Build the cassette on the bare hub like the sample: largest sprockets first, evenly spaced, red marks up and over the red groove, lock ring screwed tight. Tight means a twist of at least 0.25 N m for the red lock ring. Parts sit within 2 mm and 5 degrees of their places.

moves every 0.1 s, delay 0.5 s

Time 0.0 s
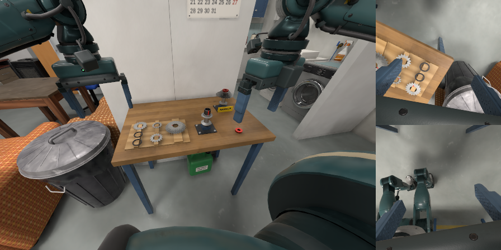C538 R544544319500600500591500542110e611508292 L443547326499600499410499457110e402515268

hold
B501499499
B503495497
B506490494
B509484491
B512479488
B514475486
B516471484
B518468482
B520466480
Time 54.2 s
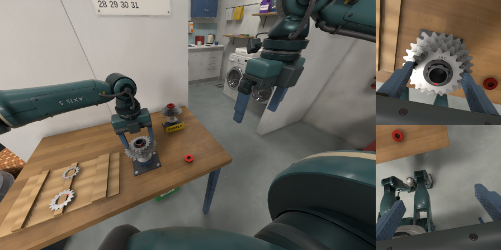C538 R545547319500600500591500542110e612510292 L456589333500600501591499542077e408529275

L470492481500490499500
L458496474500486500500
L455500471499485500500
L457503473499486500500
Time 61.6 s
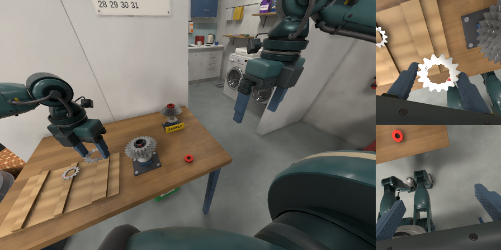C538 R545547319500600500591500542110e612510292 L430583316501600500599499486062e386526254

L519499512500515500500
L519500512501515500500
L518500512501515500500
L518502513500515500500
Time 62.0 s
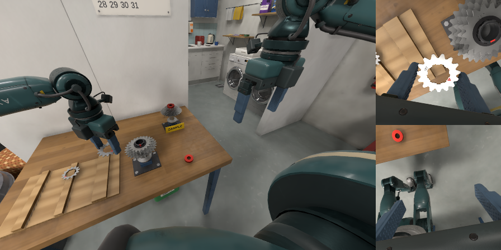C538 R545547319500600500591500542110e612510292 L438582321501600500594499465062e392526261

L518505513500515500500
L518507513500514500500
L517508512500513500500
L513507509500511500500
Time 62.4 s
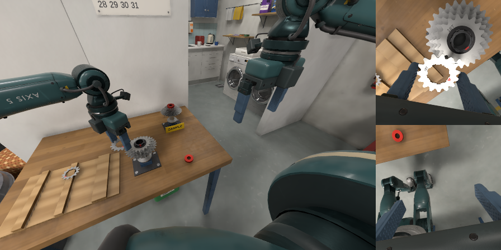C538 R545547319500600500591500542110e613510292 L445582325500600500585500447062e397526266

L510505506501508499500
L505502503
hold
hold
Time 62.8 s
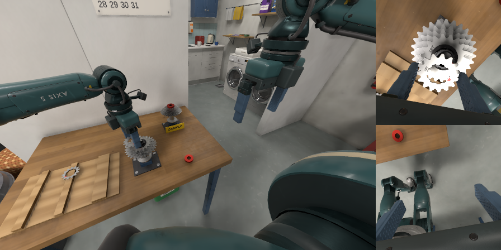C538 R545547319500600500591500542110e612510292 L454584331500600499570499429062e406529273

hold
L500501500
L499502499499500501500
L499503499
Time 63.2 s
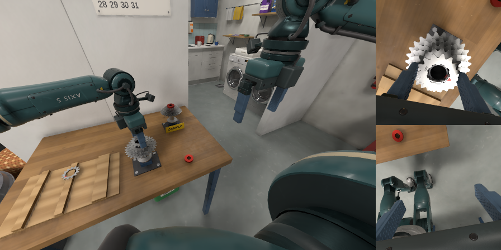C538 R545547319500600500591500542110e613510292 L457586333501600500565499424062e408530275

L500502500
L501502500
hold
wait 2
L500500500500499500500
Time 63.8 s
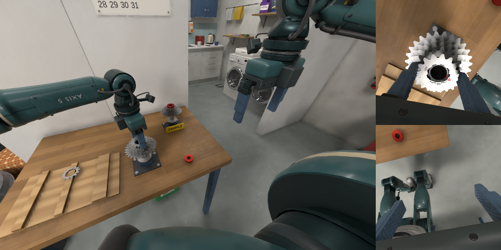C538 R545547319500600500591500542110e613510292 L456587332500600499565499424062e408530275

hold
L500501500
L499502500
L499503499
hold
L500502499
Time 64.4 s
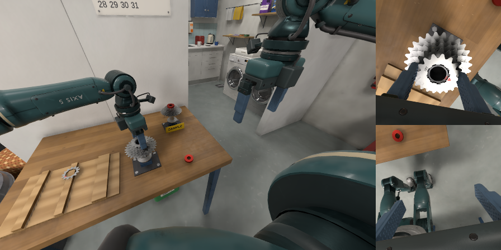C538 R545547319500600500591500542110e613510292 L456587332500600499565499424062e408530275

L500502499
L500502499
L500502499
hold
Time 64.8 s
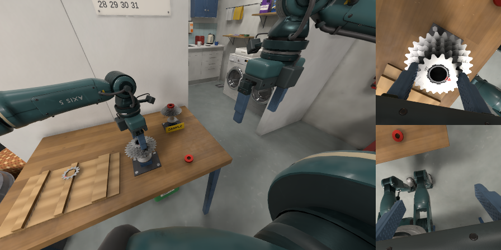C538 R545547319500600500591500542110e613510292 L456588332500600499565499424062e408531275

hold
hold
L500500499500500500515
L500500499500500500510
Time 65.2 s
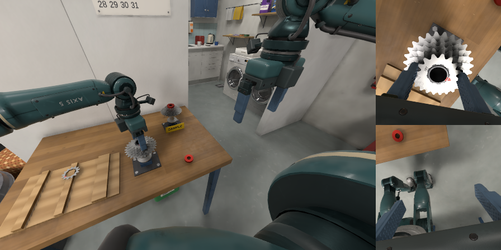C538 R545547319500600500591500542110e613510292 L456588332500600499565499424062e408531275

hold
hold
hold
hold
L500491500
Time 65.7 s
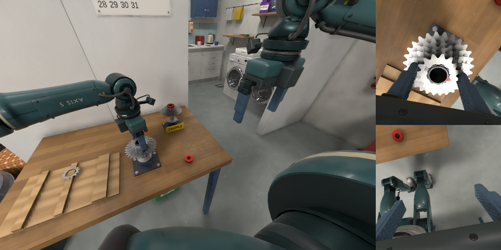C538 R545547319500600500591500542110e613510292 L456589332500600499565499424063e408531275

L499483500500499500500
L491482499500497500500
L480487498500494500500
L465492494500490500500
L454497491500487500500
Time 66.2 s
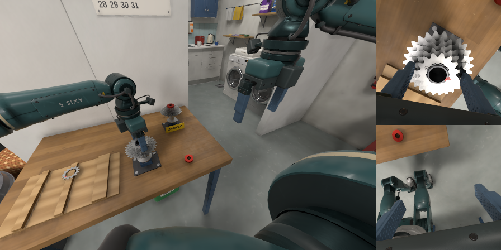C538 R545547319500600500591500542110e613510292 L456588332500600499565499424072e408531275

L450502491500486500500
L452506491500487500500
L454508491500488500500
L455510490499488500500e479504478
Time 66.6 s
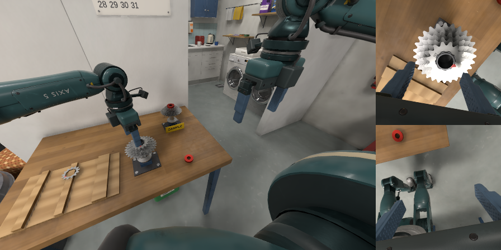C538 R545547319500600500591500542110e612510292 L450582331500600499570499429072e405528273

L454514490499488500500e481503478
L455517491500488500500e482508479
L457519491500488500500e484511481
L460520491500489500500e486511482
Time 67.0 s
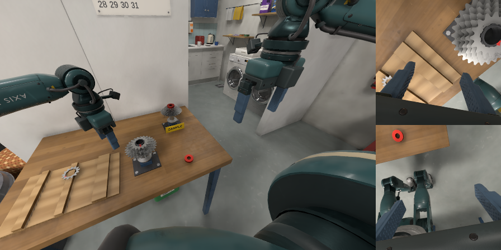C538 R545547319500600500591500542110e613510292 L428583327501600500584499445072e391529261

L463522492500490500500e489509485
L465525492500491501500
L469528493500491501500
L474530494500492500500
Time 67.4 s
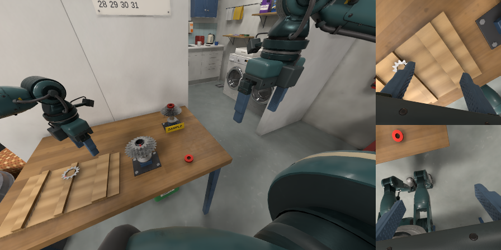C538 R545547319500600500591500542110e612510292 L411589323501600499591499459072e385531254

L481527496500495500500
L488520497500497500500
L494510499
hold
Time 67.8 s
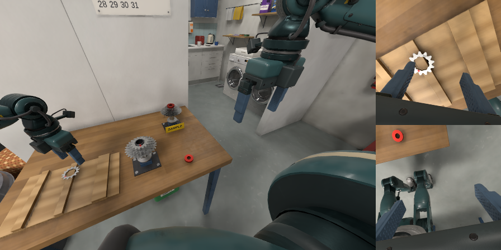C538 R545547319500600500591500542110e612510292 L396599320501600499596499472072e380535247

hold
hold
L500501499
L499502499
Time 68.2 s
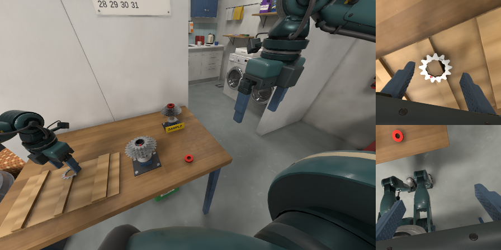C538 R545547319500600500591500542110e613510292 L389609318501600499598499480072e379541245

L498505499
L499507499
L499508498
L499508499
L499507499
L500505500
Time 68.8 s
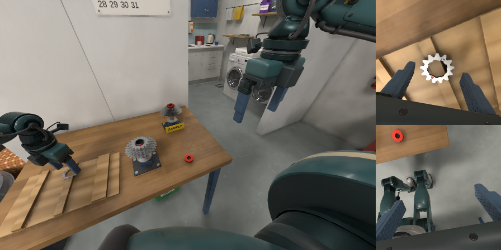C538 R545547319500600500591500542110e612510292 L388610318501600499598499480072e378541245

L500502500
L500501500
hold
hold
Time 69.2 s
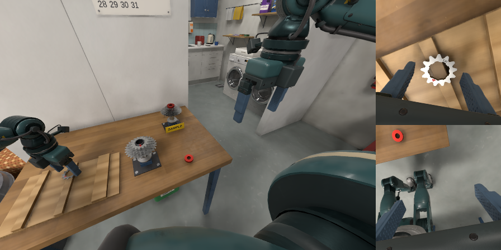C538 R545547319500600500591500542110e612510292 L387613317501600499598499480072e378543245

hold
hold
L501501500
hold
hold
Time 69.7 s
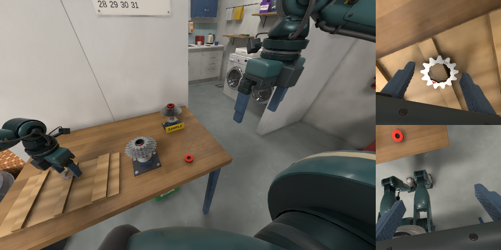C538 R545547319500600500591500542110e612510292 L387614317501600499598499480072e378543245

hold
L500500500500500500460
L500500500500500500460
L500500500500500500460
L500500500500500500460
L500500500500500500460
L500500500500500500490
L500500500500500500490
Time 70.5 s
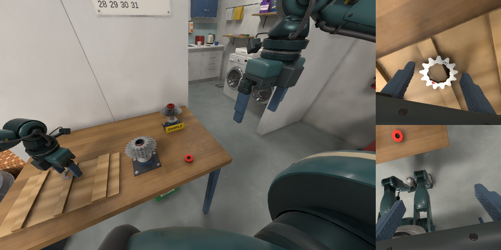C538 R545547319500600500591500542110e612510292 L388614317501600499598499480067e378543245

L500500500500500500490
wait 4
L500492499
L500482500500499500500
L504470502500497500500
L510464503500494500500
L520459506500488500500
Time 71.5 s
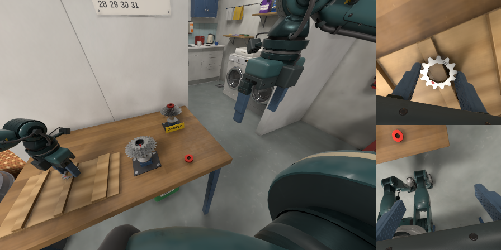C538 R545547319500600500591500542110e612510292 L388614317501600499598499479054e378543245

L530460508500483500500
L535468508499482500500
L536476507499483500500
L539482507500483500500e512487516
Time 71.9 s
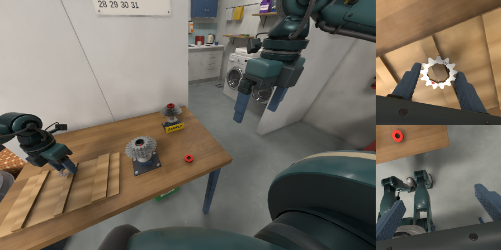C538 R545547319500600500591500542110e613510292 L388608317501600500598499482054e378541244

L542485508500484500500e514487517
L546488510500484500500e518489522
L547490511500484500500e520491523
L548491512500485499500
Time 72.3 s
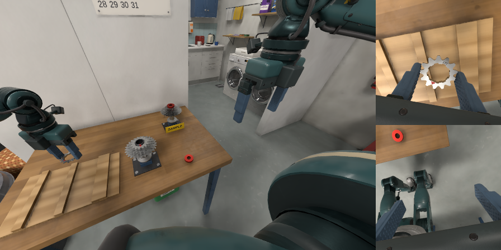C538 R545547319500600500591500542110e612510292 L399592320501600500600499503054e381534248

L549491512500485499500
L550493512500485500500
L548496512501485500500
L545501511501486500500
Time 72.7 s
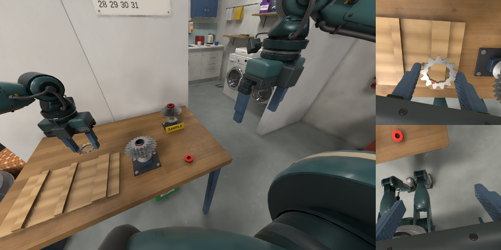C538 R545547319500600500591500542110e612510292 L419584325501600500596500529054e389527258

L541505509500487500500
L531508506500490500500
L521508504500493499500
L510505502
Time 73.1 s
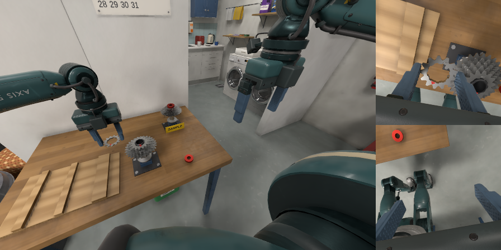C538 R545547319500600500591500542110e613510292 L440581330501600500587500549054e400525268

hold
hold
hold
hold
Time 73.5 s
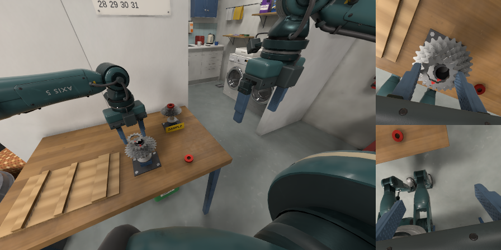C538 R545547319500600500591500542110e612510292 L455583333501600500577499564054e409526275

L499501498
L498502497
L498503498500500501500
L499503498
L500503498
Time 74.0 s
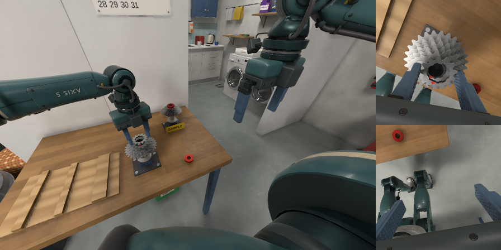C538 R545547319500600500591500542110e612510292 L457584333501600500576499565054e409526275

L499503499
hold
hold
hold
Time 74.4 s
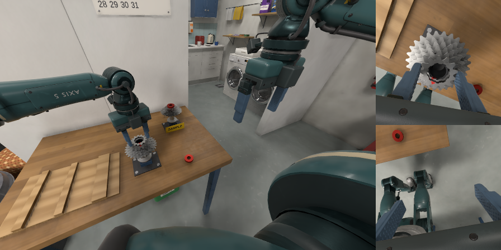C538 R545547319500600500591500542110e613510292 L456585333501600500576499565054e409526274

L501500500
hold
L501501501
hold
L500502500
hold
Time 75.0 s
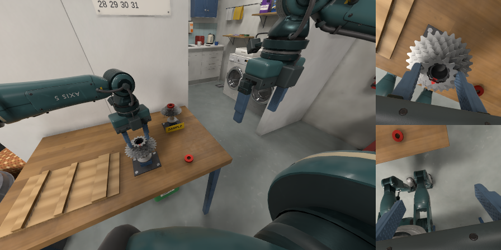C538 R545547319500600500591500542110e612510292 L456586332501600500576499565054e408527274

L500502500
L500502500
hold
hold
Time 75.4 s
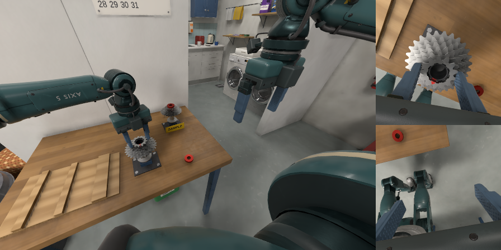C538 R545547319500600500591500542110e612510292 L456586332500600500576499565054e409527275

hold
L500500500500500500521
hold
hold
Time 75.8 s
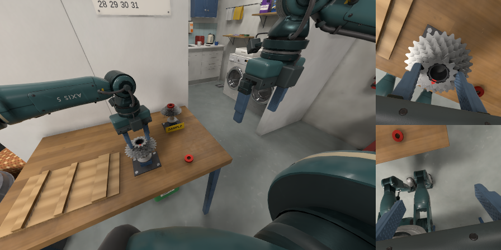C538 R545547319500600500591500542110e612510292 L456587332500600500576499565054e409527275

hold
hold
hold
hold
hold
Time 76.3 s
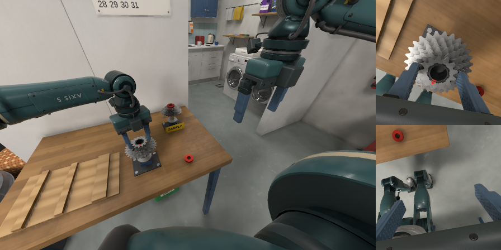C538 R545547319500600500591500542110e612510292 L456587332500600500576499565065e409527275

L500490500
L501482500
L504482501
L511489502
L524496503
L537501505
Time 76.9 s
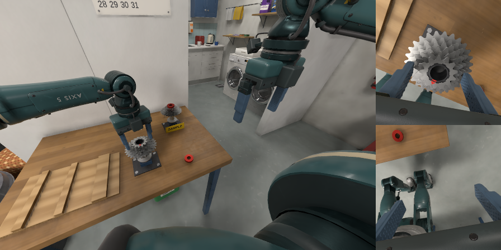C538 R545547319500600500591500542110e612510292 L456586332501600500576499565075e409527275

L549504506
L553505507
L550506506
L544509505
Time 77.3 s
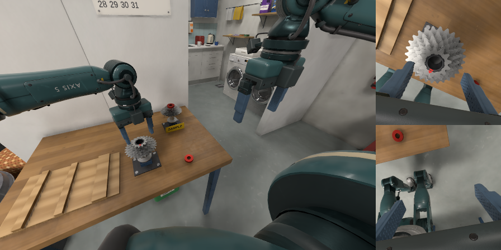C538 R545547319500600500591500542110e613510292 L461581333501600500576499565075e413524276

L540517504
L538526503
L532534503
L525538502
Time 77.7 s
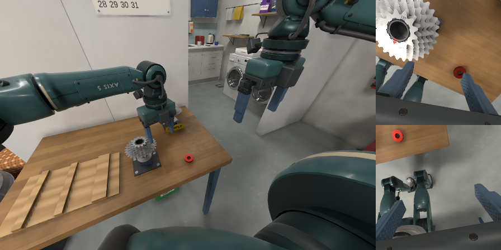C538 R545547319500600500591500542110e612510292 L482583336500600500576500565075e429526283

L517539501
L510537500
L504530500
L501522500
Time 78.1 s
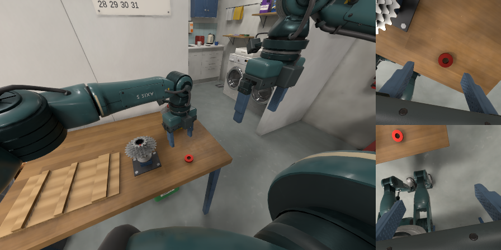C538 R545547319500600500591500542110e612510292 L498593337500600500576500565075e444532286

L499512500
hold
hold
hold
